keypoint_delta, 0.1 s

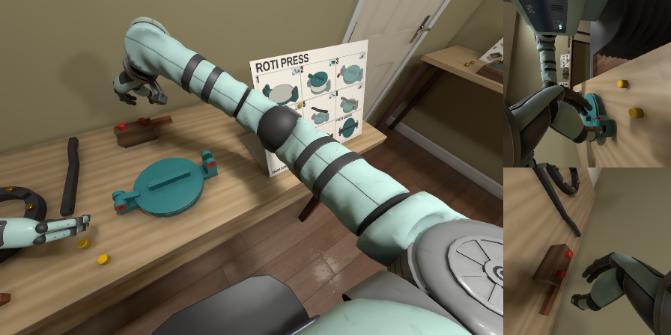R -280 303 448, -4 87 49, -100 0 -9, 33, tips 13 16 104, 18 63 105, 4 62 105. L -315 357 125, 14 81 57, -99 14 4, 31, tips 12 -18 104, 18 -62 105, 4 -62 105. Base. Camera 439, 6 79 61, 100 -7 0

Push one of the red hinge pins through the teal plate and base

R482519496493500502502499502t500500500i500499500 L495515489487504494497513485t500500500i500501500 B500500500
